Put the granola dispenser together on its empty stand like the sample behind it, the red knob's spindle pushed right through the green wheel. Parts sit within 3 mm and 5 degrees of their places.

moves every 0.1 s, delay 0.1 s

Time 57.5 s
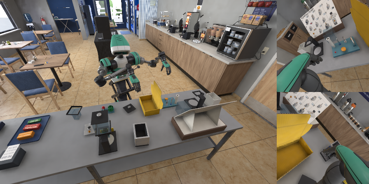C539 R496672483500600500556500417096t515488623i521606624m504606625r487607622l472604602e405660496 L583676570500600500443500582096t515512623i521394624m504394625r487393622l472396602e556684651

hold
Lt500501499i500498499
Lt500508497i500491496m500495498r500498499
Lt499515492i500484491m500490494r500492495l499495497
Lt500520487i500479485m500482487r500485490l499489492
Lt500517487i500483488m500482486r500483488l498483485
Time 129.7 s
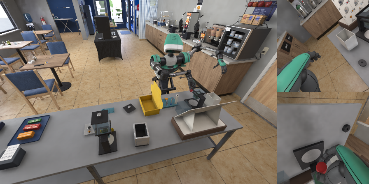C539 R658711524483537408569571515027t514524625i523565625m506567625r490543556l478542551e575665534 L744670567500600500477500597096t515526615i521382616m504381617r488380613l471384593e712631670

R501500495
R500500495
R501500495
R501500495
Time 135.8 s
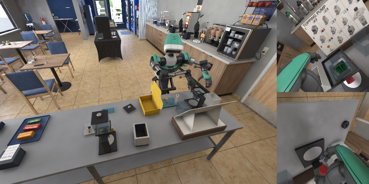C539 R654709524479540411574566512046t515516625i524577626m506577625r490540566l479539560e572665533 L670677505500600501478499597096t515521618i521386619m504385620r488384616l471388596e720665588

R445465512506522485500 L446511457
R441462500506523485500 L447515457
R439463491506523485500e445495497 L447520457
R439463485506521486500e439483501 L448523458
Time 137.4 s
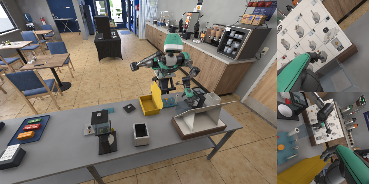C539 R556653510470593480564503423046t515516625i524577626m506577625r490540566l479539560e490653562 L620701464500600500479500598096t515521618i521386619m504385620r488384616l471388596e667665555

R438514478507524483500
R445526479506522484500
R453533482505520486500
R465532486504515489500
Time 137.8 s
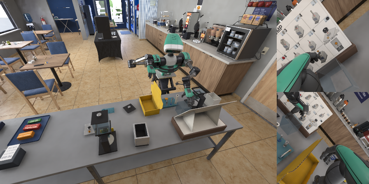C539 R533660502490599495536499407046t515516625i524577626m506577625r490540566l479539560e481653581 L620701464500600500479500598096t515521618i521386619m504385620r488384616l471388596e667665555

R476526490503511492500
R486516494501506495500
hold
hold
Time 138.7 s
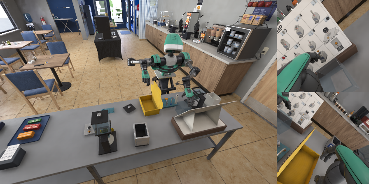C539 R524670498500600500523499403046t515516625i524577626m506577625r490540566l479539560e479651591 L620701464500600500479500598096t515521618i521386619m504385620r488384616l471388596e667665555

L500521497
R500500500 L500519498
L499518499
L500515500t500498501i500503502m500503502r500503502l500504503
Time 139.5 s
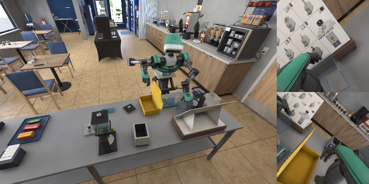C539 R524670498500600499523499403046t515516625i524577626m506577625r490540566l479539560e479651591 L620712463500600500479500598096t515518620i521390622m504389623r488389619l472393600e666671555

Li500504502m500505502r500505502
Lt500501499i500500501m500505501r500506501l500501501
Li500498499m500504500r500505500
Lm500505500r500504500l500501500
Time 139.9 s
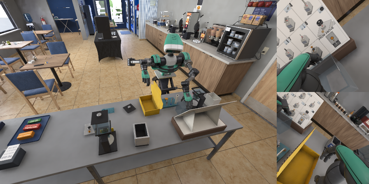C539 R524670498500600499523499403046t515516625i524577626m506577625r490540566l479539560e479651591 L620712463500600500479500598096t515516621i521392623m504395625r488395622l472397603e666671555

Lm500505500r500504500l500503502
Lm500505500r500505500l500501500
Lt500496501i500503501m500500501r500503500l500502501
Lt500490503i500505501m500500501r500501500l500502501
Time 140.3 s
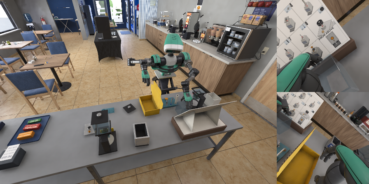C539 R524670498500600499523499403046t515516625i524577626m506577625r490540566l479539560e479651591 L620712463500600500479500598096t515519620i521394624m504399625r488400622l472400604e666671555

Lt500489503m500501500
Lm500502500
Lt499490503i500505502m500503500r500502500
Lt499490503i500506502m500504500r500503501
L500500500
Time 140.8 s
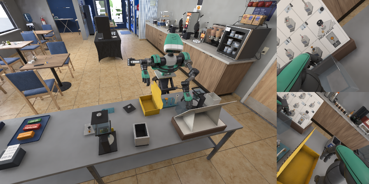C539 R524670498500600499523499403046t515516625i524577626m506577625r490540566l479539560e479651591 L620712463500600500479500598096t515516621i521395625m504399626r488399621l472401605e666671556

L500492500t499487503i500507502
L500482501
L502472502
L505466504499499500500t497490502i500509503m500507501e509484499
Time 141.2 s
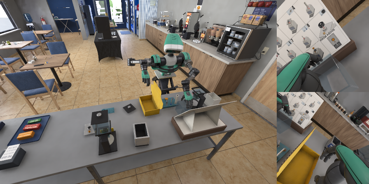C539 R524670498500600500523500403046t515516625i524577626m506577625r490540566l479539560e479651591 L620708463500600501479499598096t516514622i521394624m504397625r488398622l472401605e666670555

L510458507499499501500
L515451511499499501500
L519445515498499501500
L521441517
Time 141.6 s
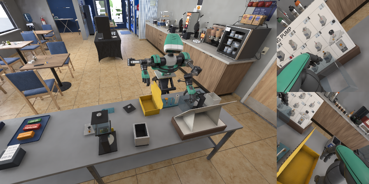C539 R524670498500600500523499403046t515516625i524577626m506577625r490540566l479539560e479652591 L624691466499600499478501598096t515515622i521395624m504398626r487398622l472401605e672663555

L523438517499499501500e520476505
L523437517499499501500e518473506
L525439518498499501500e518474507
L528441520498499501500e519476509
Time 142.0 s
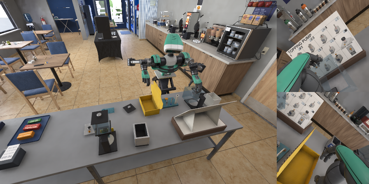C539 R524670498500600500523499403046t515516625i524577626m506577625r490540566l479539560e479652591 L634666473498600496476503597096t515515622i521395624m504398626r487398622l472401605e680654557

L534447525499499501500e524481512
L539454531499499501500e529487515
L545472537499499501500e540499521
L550489540498499502500t497490502r501504501e548510528
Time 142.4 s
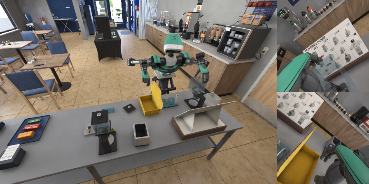C539 R524670498500600500523499403046t515516625i524577626m506577625r490540566l479539560e479652591 L648646484496600493475506597096t515515622i521395624m504398626r487398622l472401605e690647562

L547511536
L538521528
L523527517501500500500
L510524508
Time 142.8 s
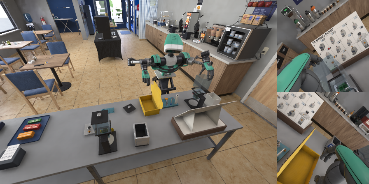C539 R524670498500600499523499403046t515516625i524577626m506577625r490540566l479539560e479652591 L665650497495599491474507596096t514515621i521395624m504398626r488398622l472401605e708653573

L502515502
L500507500
L500501500
hold
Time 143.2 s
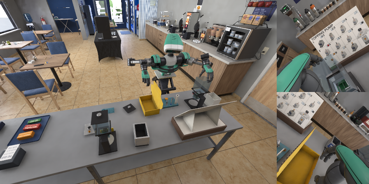C539 R524670498500600500523500403046t515516625i524577626m506577625r490540566l479539560e479652591 L666656498495599491474507596096t514515621i521395624m504398626r488398622l472401605e712658577

hold
L500500501500500501500t498491502i500508503r500504501
L500502502500500502500
L500503503
L500503502
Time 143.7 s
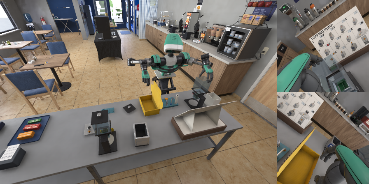C539 R524670498500600500523499403046t515516625i524577626m506577625r490540566l479539560e479652591 L666657498493599492474506596096t514516621i521395625m504398626r488398622l472401605e712658577

L502502503
L503501504
L503500506
L503501506t499490502i499506502r500502500
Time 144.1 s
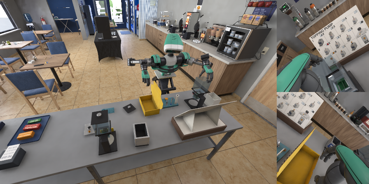C539 R524670498500600500523499403046t515516625i524577626m506577625r490540566l479539560e479652591 L667657499493599491474507596096t514516621i521395625m504399626r488399622l472401605e713659578

L502502504
L501502501501500500500
L499502499502500499500t499492502i500508503r500504501
L497502497504500498500
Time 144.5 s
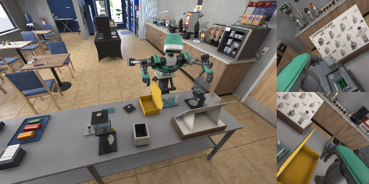C539 R524670498500600499523499403046t515516625i524577626m506577625r490540566l479539560e479652591 L668658500493599492474506596096t515515622i521394624m504398626r488398622l472401605e714660579

L496502495505499498500
L495503494505499498500
L496503494504500498500
L496502494503500498500
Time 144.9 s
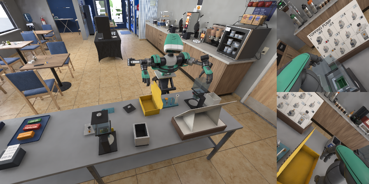C539 R524670498500600500523500403046t515516625i524577626m506577625r490540566l479539560e479652591 L666660498496600498474501596096t514516621i521396625m504398626r488398622l472401605e711659576

L497501496502500499500
L498501497501500499500
L499501499
hold
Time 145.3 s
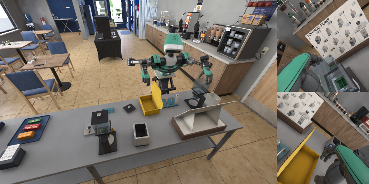C539 R524670498500600499523499403046t515516625i524577626m506577625r490540566l479539560e479652591 L665661497498600500474499597096t515516622i521396625m504398626r488398622l472401605e709658574

hold
R493508497501498500500t500503500i500499500m500499500 Lt500495501i500504501m500504500r500502500
R485517494501496500500t500508499i500496500m500497500r500500499l500500499 L499501499t500499500i500501500m500501500r500501500
R474529491500494500500t500504499i500498500m500499500r500500499l501500500 Lt500501499i500499500m500499500r500499500l500499499
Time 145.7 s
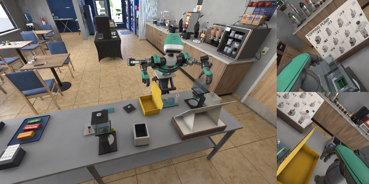C539 R522672498500600500525500403044t515517625i524577626m506576625r490540566l479539560e479651591 L665661497498600501474499597096t515516622i521395624m504398626r488398622l472401605e709658574

R467536488499492500500t500499500r500499500 Lt499502499i500499500m500499500r500498500l500498499
R461543485500490500500r500500501e499503505 Lt500502499i500498500m500498501r500498500l500497498
R458546482500489500500e500506496 Lt500502499i500498500m500497500r500497500l500497498
R456547481499489500500 Lt500506497i500490495m500490496r500490496l500491494
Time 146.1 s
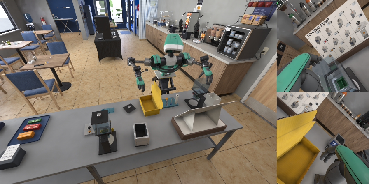C539 R508687492500600501536501407042t515519625i524575626m506576625r490540566l479539560e478651595 L665661497498600500474499597096t515518620i521393624m504395626r487396622l472399604e709658574

R455547481499489500500 Li500489493m500490494r500489495l500490494
R454546482499489501500 Lt500502498i500494495l500492495
R455546482500489501500 Lt500499500i500499499l500496497
R460543483500490501500 Lr500499499
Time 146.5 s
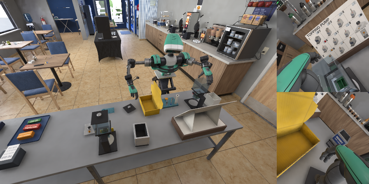C539 R490707485500600500550500414042t515518625i524575626m506576625r490540566l479539560e479654589 L665661497498600500474499597096t515523617i521384618m504385620r487385617l472389597e709658574

R467539485500491500500 L500498500
R475529489499494501500 L500488501
R483519493499496501500 L502478503i500501500l500499500
R491508497 L511475510
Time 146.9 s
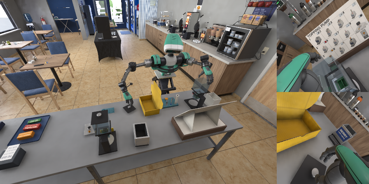C539 R477721479500600500559500420042t515518625i524575626m506576625r490540566l479539560e482660576 L665658496498600500474499597096t515522618i521385619m504385620r487384616l472388596e708657573

L523480519e514491514
L538492531
L549504540
L555513543501501500500
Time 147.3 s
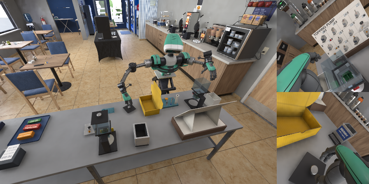C539 R475723478500600500560500420042t515518625i524575626m506576625r490540566l479539560e483661574 L676652506498600500474500596096t515522618i521386619m504385620r487384616l472387596e714654579

L556516543
L555518543500502499500
L555519544e525501578
L556519545
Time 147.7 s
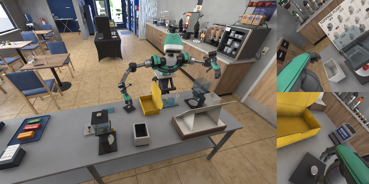C539 R476722478500600500560500420042t515518625i524575626m506576625r490540566l479539560e483661574 L698659523499600499476500597096t515522618i521386619m504385620r487384616l472387596e728660602

L557519544501501500500
L553517541
L546514536
L534511527500500499500
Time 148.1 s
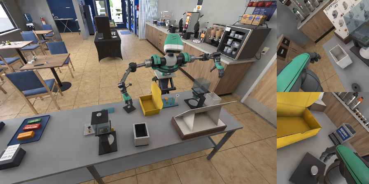C539 R476722479500600500560500420042t515518625i524575626m506576625r490540566l479539560e483661574 L721667540499600500477500597096t515522618i521386619m504385620r487384616l472387596e731654637

L522508518
L511505509
hold
R500500500
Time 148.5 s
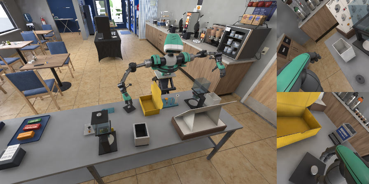C539 R476722479500600500560500420042t515518625i524575626m506576625r490540566l479539560e483661574 L729670547500600500477500597096t515522618i521386619m504385620r487384616l472387596e727647651

hold
R500501500 L500499500
R499509500
R499517499
R500521499
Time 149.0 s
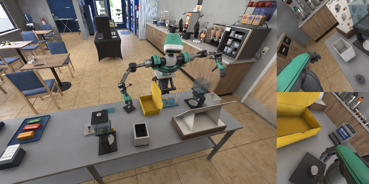C539 R476724478500600500560500420042t515518625i524575626m506576625r490540566l479539560e483661574 L729670547500600500477500597096t515522618i521386619m504385620r487384616l472387596e727647651

R501521499500499500500
R499519499
R499516500t500504500i500497500m500497500
R500510500t500506500i500494500m500495500
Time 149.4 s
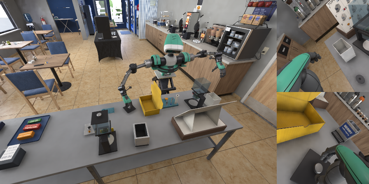C539 R475732478500600500561500421042t515518625i524575626m506576625r490540566l479539560e485664571 L729670547500600500477500597096t515522618i521386619m504385620r487384616l472387596e727648651

R501504501t500506500m500495500
Rt500505500i500494500m500495500
Rt500505500i500494500m500495500
Rt500505500i500494500m500495500
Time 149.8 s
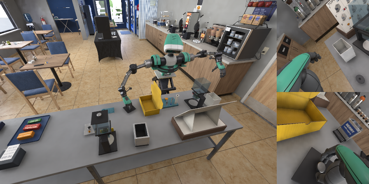C539 R476735478500600500561500421030t515524625i524569626m506570625r490540566l479539560e485665571 L729670547500600500477500597096t515522618i521386619m504385620r487384616l472387596e727648651

Rt500501500i500499500m500495500
Rm500495500
Rt500502499i500497499m500499500
Rt500509498i499494499m500499499r500500499l500500499
Rt501514497i499493498m500497498r500500497l500500498
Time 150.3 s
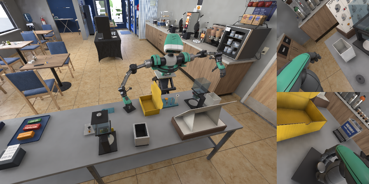C539 R476735478500600500561500421025t515525625i524565626m506565626r490540566l479539560e485665571 L729670547500600500477500597096t515522618i521386619m504385620r487384616l472387596e727648651

Rm500496498l501500497
R500498500i499493498r500500497
R500489500m500495498r500500497l501500497
R502478500r500500497
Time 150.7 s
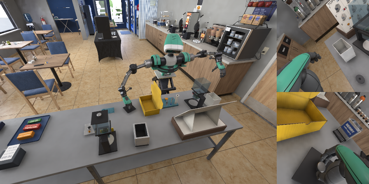C539 R475734478500600500561500421023t515527625i524565626m506565625r490540563l480539557e485665571 L729670547500600500477500597096t515522618i521386619m504385620r487384616l472387596e727648651

R507468499500501500500r500500497l500500498
R514463497t502513496i499492498r500500497l500500498
R523456493500502499500t502515496m500494498l500500498
R532450490500502499500t502516496i498491498r500501497l500501498
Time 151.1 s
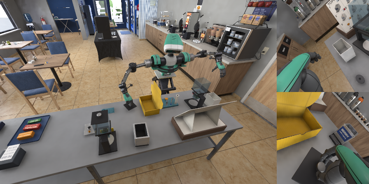C539 R479721477500600500560500420022t515528624i524565626m506565625r490540559l479539554e483661574 L729670547500600500477500597096t515522618i521386619m504385620r487384616l472387596e727648651

R537444489500503499500
R539441488500503499500l500501499
R540440487500503499500r499501499l500501499
R541441486500503499500e507492484
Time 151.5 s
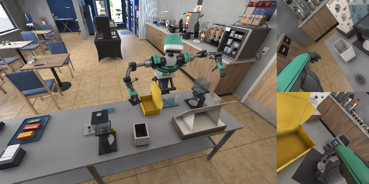C539 R494699472501600500557499418022t515528625i524565626m507565625r490541557l479540552e483659574 L729670547500600500477500597096t515522618i521386619m504385620r487384616l472387596e727648651

R541441487500503499500
R541439488499503499500t501515496i499490497r500502499l500501499
R542441489500503499500
R543441489500503499500
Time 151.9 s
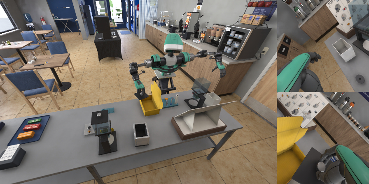C539 R511674467502600499553498415022t515528625i524565626m507565625r490542556l478541551e487655566 L729670547500600500477500597096t515522618i521386619m504385620r487384616l472387596e727647651

R544443489500503499500
R546446490499503499500
R551450493499503499500e527477475 Le500501500
R557455495499504499500
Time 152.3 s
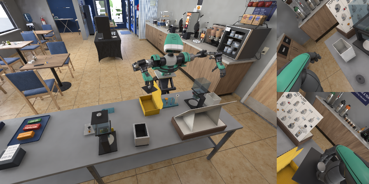C539 R529652463504600499549497413022t515528625i525565626m507565625r490543556l478542551e497649554 L729670547500600500477500597096t515522618i521386619m504385620r487384616l472387596e727647651

R563464498500504500500
R568474500500504500500
R571485502499503499500
R573492503499503499500e528488486
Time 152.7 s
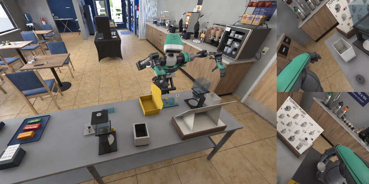C539 R556638462504600499544497410022t515528625i525565626m507565625r490543556l478542551e509641545 L729670547500600500477500597096t515522618i521386619m504385620r487384616l472387596e727647651

R573497506499503499500t503515496
R574499509499503499500
R574500508500503498500
R573498507500503499500
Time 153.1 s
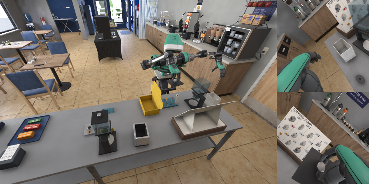C539 R586637464505600497540495409022t516528625i525565626m507565625r490543556l478542551e521637539 L729670547500600500477500597096t515522618i521386619m504385620r487384616l472387596e727647651

R571497508499503499500e543487492
R570497511499503499500
R569499515499504499500
R569502519500504499500
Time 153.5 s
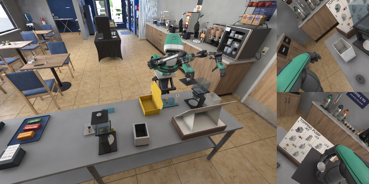C539 R615637468507600497536495407022t516528625i525565626m507564625r490543556l478542551e539632535 L729670547500600500477500597096t515522618i521386619m504385620r487384616l472387596e727647651

R568504525499503498500
R566506530499503498500e543493505
R560509537499503499500e537494507
R554511543499503499500e531494508
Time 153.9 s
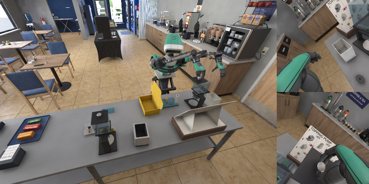C539 R643639478508600496531494405022t516528625i525565626m507564625r490543556l478542551e559630535 L729670547500600500477500597096t515522618i521386619m504385620r487384616l472387596e727647651

R549511544499503499500
R543511540500503499500
R530514528
R517517515
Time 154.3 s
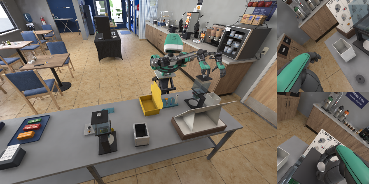C539 R662644495509599495527493404022t516528625i525565626m507564625r490543556l478542551e572628539 L729670547500600500477500597096t515522618i521386619m504385620r487384616l472387596e727647651

R506512505
hold
hold
hold
